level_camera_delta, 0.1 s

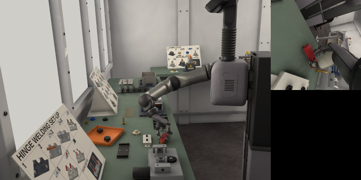R 107 531 1103, -11 92 -37, 96 0 -27, 17, tips 13 25 104, 20 55 105, 5 55 105, -8 34 54. Base. Camera 1403, -1 25 97, 100 5 0

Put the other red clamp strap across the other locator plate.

R500500500500500500484t504530484i498483494m499484492r500500499 B500500500
